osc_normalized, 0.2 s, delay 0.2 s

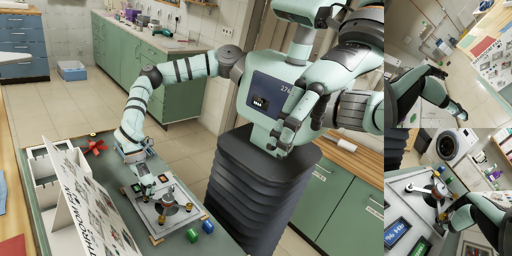R 465 -115 905, 0 -1 -100, 5 100 -1, 7, tips 13 26 104, 13 54 106, 6 37 54. L 510 268 1368, 0 0 -100, -100 0 0, 81, tips 13 10 103, 18 -89 104, 3 -90 105. Base. Camera 797 367 1512, -62 -60 -51, -75 65 14

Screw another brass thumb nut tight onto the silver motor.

[-0.005, -0.006, -0.002, 0.003, 0.007, -0.350, 1.00, 0.001, 0.043, -0.019, 0.011, -0.048, -0.024, 0.000, 0.000, 0.000, 0.000, 0.000, 0.000, 0.000, 0.000, 0.000, -1.00, 0.000, 0.000, 0.000, 0.000, 0.000, 0.000, 0.000, 0.000, 0.000, 0.000, 0.000, 0.000]
